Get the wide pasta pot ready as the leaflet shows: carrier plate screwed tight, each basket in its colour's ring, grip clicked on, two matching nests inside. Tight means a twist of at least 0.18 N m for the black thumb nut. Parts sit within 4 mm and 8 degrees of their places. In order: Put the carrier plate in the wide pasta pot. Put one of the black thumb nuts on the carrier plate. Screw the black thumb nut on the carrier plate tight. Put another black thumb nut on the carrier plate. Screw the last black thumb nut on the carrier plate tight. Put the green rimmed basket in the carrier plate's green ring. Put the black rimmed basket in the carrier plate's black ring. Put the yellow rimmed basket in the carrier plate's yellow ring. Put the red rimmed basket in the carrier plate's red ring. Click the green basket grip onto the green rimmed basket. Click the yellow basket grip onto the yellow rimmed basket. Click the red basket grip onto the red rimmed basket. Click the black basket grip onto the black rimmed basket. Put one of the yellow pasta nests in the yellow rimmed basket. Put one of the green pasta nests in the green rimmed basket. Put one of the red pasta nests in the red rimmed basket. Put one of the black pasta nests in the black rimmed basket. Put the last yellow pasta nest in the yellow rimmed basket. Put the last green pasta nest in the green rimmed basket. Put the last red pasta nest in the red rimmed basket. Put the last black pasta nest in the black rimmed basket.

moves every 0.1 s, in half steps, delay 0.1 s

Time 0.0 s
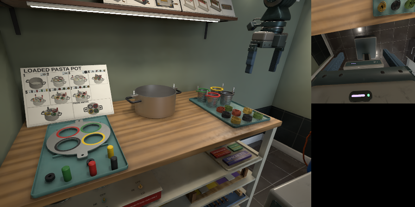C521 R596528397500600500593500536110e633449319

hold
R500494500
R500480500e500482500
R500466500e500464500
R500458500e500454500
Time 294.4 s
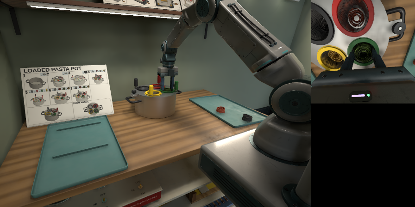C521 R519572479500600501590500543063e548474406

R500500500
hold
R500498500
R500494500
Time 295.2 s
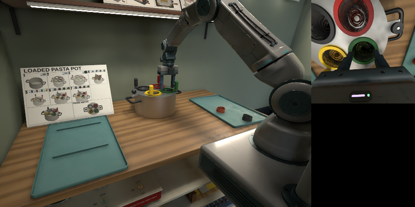C521 R519570480500600501590500543060e549473405

hold
hold
hold
R502480499
R504458500500500500504
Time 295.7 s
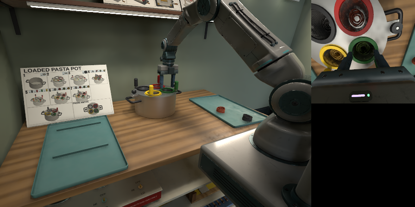C521 R519569479500600501590500543060e549472405

R522430500500502500500
R545422501500504500500
R579440502500510500500
R603468501500516500503
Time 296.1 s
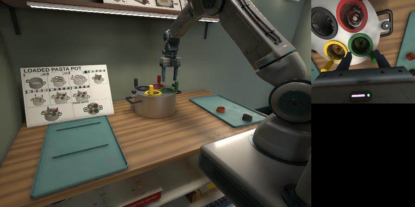C521 R525555480499600501591500541064e556465401

R614494500500518500500e539472490
R611508500500518500500e533478495
R611520500499520498500
R609526500499520498500
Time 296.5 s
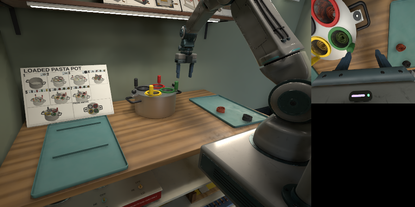C521 R548554480499600501596500529067e564460400

R609534500500520500500
R608538499500520500500
R606542500500520500500
R603546501500520500500
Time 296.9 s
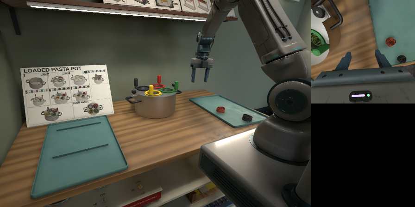C521 R570562480500600501599500515067e570459403

R600552500500520500500
R599558499500520500500
R593566499500520500500
R582570500500518500500
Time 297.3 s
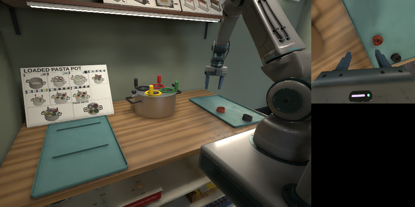C521 R591573480499600501600501500067e577463411

R564570500499512498500
R545562501499506498500
R522546500e504524527
R509530500e498516514
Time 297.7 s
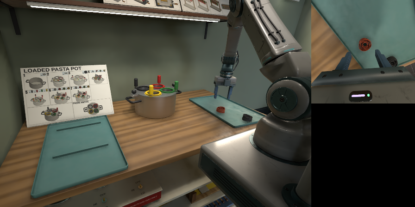C521 R603587480500600500600500492067e580469419

R502514499
hold
hold
hold
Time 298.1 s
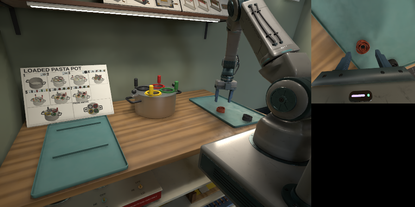C521 R604590480500600500600500493067e580470420

R498512501
R500526500
R502536499
R502538499
R502534499
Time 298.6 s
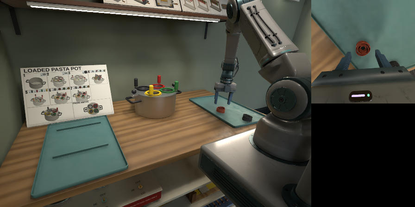C521 R604595480500600500600500492067e581473423

R500530500
R498522501
R500516500
hold
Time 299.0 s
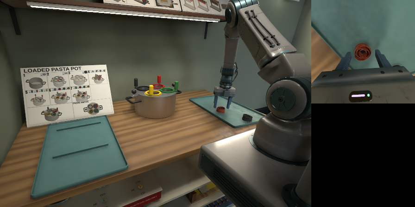C521 R604601480500600500600500493067e581476426

hold
R500500500
R498500501
hold
hold
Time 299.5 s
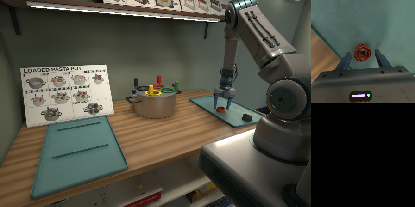C521 R604602480500600500600500493067e581477426

R500500500500500500460
R500500500500500500460
R500500500500500500460
R500500500500500500490
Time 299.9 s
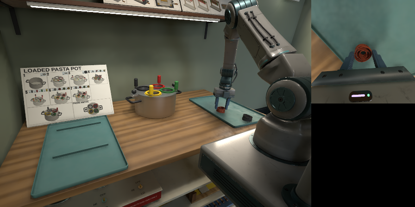C521 R604602480500600500600500493049e581477426

R500488500500500500490
R500470500500500500490
R487444502
R467420505500496500500
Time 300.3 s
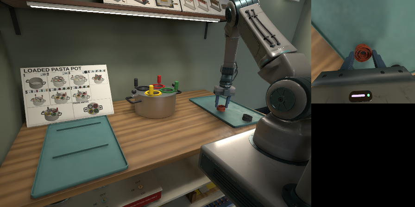C521 R603596480500600500600500492049e580473423

R443412510500492500500
R425420514500488500500
R413434518500484500500
R405444519500482500500
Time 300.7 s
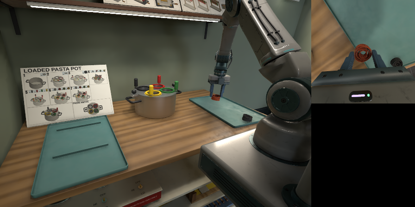C521 R589579483500600501600500501049e574466414

R402452518500482500500e459496480
R399456520500484500500e459502484
R397458521500482500500e463506489
R395462522500482500500e466512494
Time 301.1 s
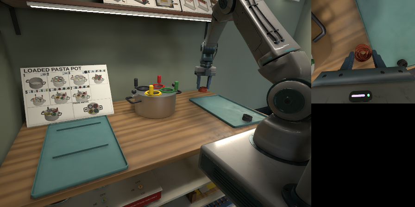C521 R568569487500600501599500513049e566466410

R395466522501482502500e466516499
R392472521500482500500
R392474521500482500500
R391478522500482500500
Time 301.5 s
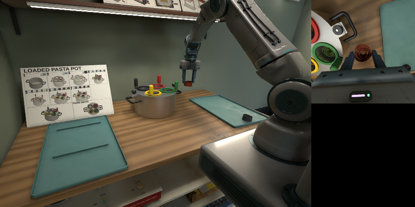C521 R546563491500600501597499526049e559471411

R389480523501482502500
R389486523499482503500
R391492522500484500500
R391500522500486500500
